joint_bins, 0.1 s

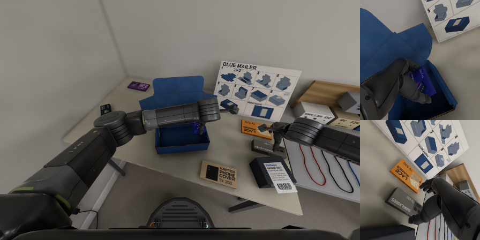R joints 62 84 -82 121 36 -67 68, 390 -443 895, -7 -20 -98, 94 -34 0, 88, tips 15 -5 124, 21 99 125, 4 99 125, -13 99 122, -28 99 105. L joints 69 1 -79 92 30 -99 86, 463 -95 931, 0 0 -100, -99 -10 0, 83, tips 15 3 125, 21 -97 127, 3 -92 125, -13 -92 122, -27 -91 108. Torso joints 322. Base. Head 0 49. Camera 80 -3 1410, 64 0 -76, 0 -100 0

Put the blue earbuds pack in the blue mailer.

128 128 128 128 128 128 128 235 128 128 128 128 128 128 128 128 128 128 128 128 128 128 128 125 129 126 127 126 131 129 181 128 128 128 128 128 128 128 128 128 128 128 128 128 128 128 128 128 128 128 128 128
